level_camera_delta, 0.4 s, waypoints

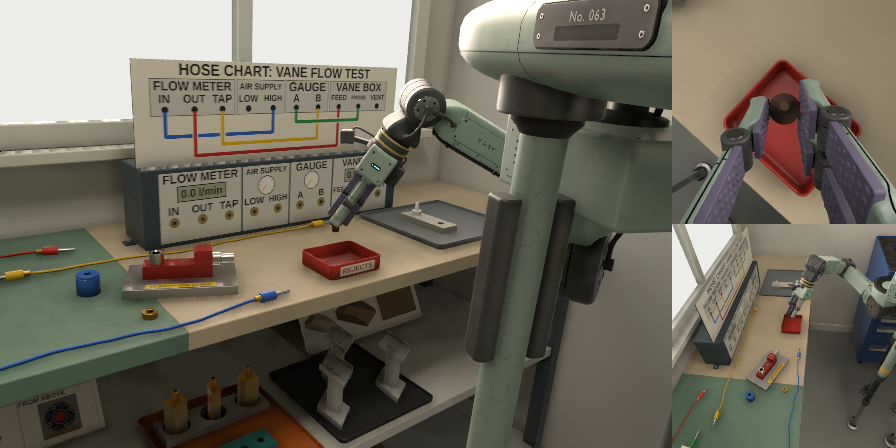R 24 285 972, -51 85 11, 20 -1 98, 21. Base. Camera 392, 2 30 95, 100 -5 0

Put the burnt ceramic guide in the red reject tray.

R512536505499497500495 B500500500
